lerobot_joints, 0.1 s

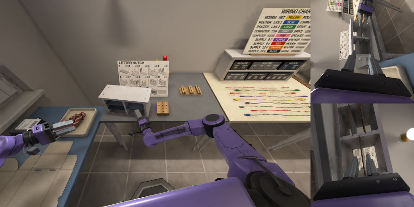R joints 65 21 70 97 -61 84 1, 570 32 86, 96 29 0, 0 1 100, 25. L joints 131 105 38 103 -11 -64 19, 474 369 179, 48 -82 -31, -16 27 -95, 37. Torso joints 744. Base. Head -10 48. Camera 128 -14 658, 66 -12 -74, -17 -98 0
{"right_j1.pos": 65.4, "right_j2.pos": 21.4, "right_j3.pos": 70.5, "right_j4.pos": 96.7, "right_j5.pos": -61.3, "right_j6.pos": 83.5, "right_j7.pos": 0.7, "right_grip.pos": 27, "left_j1.pos": 131.5, "left_j2.pos": 105.0, "left_j3.pos": 37.7, "left_j4.pos": 102.8, "left_j5.pos": -10.7, "left_j6.pos": -64.4, "left_j7.pos": 18.8, "left_grip.pos": 39, "t1.pos": 743.8, "forward.pos": 0.0, "left.pos": 0.0, "turn_left.pos": 0.0, "pan.pos": -10.1, "tilt.pos": 48.1}

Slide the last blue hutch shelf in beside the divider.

{"right_j1.pos": 63.6, "right_j2.pos": 23.2, "right_j3.pos": 70.2, "right_j4.pos": 102.8, "right_j5.pos": -64.8, "right_j6.pos": 88.7, "right_j7.pos": -4.0, "right_grip.pos": 50, "left_j1.pos": 131.5, "left_j2.pos": 104.9, "left_j3.pos": 37.3, "left_j4.pos": 102.9, "left_j5.pos": -10.6, "left_j6.pos": -64.1, "left_j7.pos": 18.4, "left_grip.pos": 61, "t1.pos": 745.4, "forward.pos": -0.1, "left.pos": 0.0, "turn_left.pos": 0.0, "pan.pos": -10.0, "tilt.pos": 48.1}
